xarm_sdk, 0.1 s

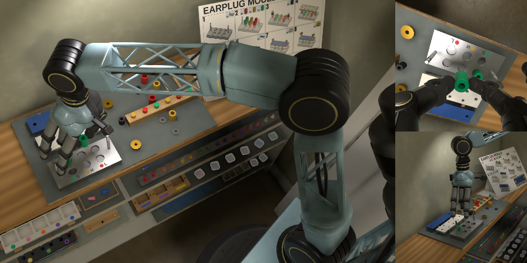R 661 237 148, 0 2 -100, -2 100 2, 16, tips 0 -20 175, 30 95 176, 0 19 178, -30 95 176. Camera 187 508 1108, 26 -44 -86, -74 -66 12
arm.set_servo_cartesian([661.0, 237.1, 148.0, 178.8, 0.1, -178.8])
arm.set_gripper_position(90)
arm.move_thumb(0.0, -20.2, 175.2)
arm.move_index(30.3, 95.0, 176.2)
arm.move_middle(0.0, 19.2, 177.6)
arm.move_ring(-30.3, 94.8, 176.5)

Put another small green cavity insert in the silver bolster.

arm.set_servo_cartesian([658.2, 272.6, 143.2, 178.6, 0.2, -178.8])
arm.set_gripper_position(8)
arm.move_thumb(0.0, -12.5, 172.0)
arm.move_index(30.3, 95.4, 176.2)
arm.move_middle(0.0, 5.4, 172.8)
arm.move_ring(-30.3, 94.7, 176.6)
